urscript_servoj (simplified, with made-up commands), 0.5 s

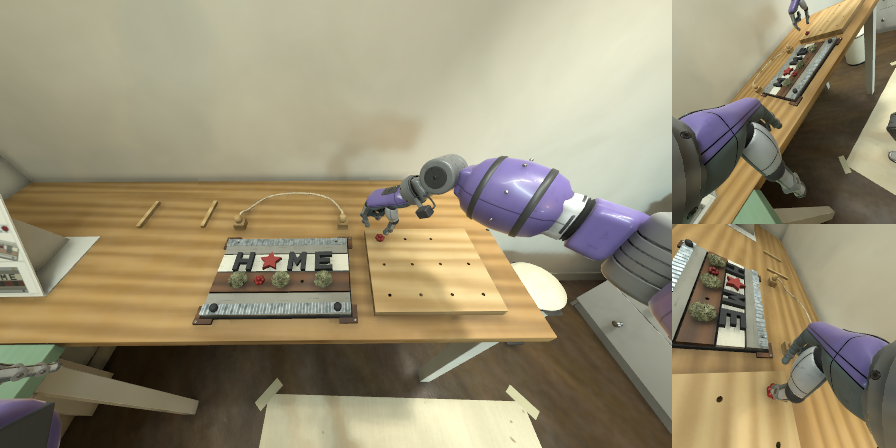R joints 93 42 -80 86 86 -49 -20, 565 -109 60, 0 0 -100, 52 85 0, 23, tips 15 21 124, 15 74 125, 6 44 74, -10 40 66. L joints -32 33 72 122 96 -83 -52, 191 458 108, 0 0 -100, -86 50 0, 66, tips 15 8 124, 15 -101 125, 6 -44 74, -10 -40 66. Torso joints 441. Base. Head 0 47. Camera 162 0 501, 69 0 -73, 0 -100 0
right: servoj([1.6212, 0.7327, -1.3912, 1.4971, 1.5085, -0.8557, -0.3569])
right: rq_move(194)
right: set_thumb([0.015, 0.021, 0.124])
right: set_index([0.015, 0.074, 0.125])
right: set_middle([0.006, 0.044, 0.074])
right: set_ring([-0.010, 0.040, 0.066])
left: servoj([-0.5502, 0.5793, 1.2517, 2.1259, 1.6783, -1.4439, -0.9021])
left: rq_move(80)
left: set_thumb([0.015, 0.008, 0.124])
left: set_index([0.015, -0.101, 0.125])
left: set_middle([0.006, -0.044, 0.074])
left: set_ring([-0.010, -0.040, 0.066])
set_torso([0.441])
set_base([0.000, 0.000, 0.0000])
set_head([0.0002, 0.8161])

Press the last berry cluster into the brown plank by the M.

right: servoj([1.6043, 0.7425, -1.3724, 1.4466, 1.5485, -0.8605, -0.4384])
right: set_index([0.015, 0.073, 0.125])
right: set_middle([0.006, 0.043, 0.075])
right: set_ring([-0.010, 0.041, 0.066])
left: set_index([0.015, -0.102, 0.125])
set_base([0.000, 0.000, 0.0001])
set_head([-0.0004, 0.8174])
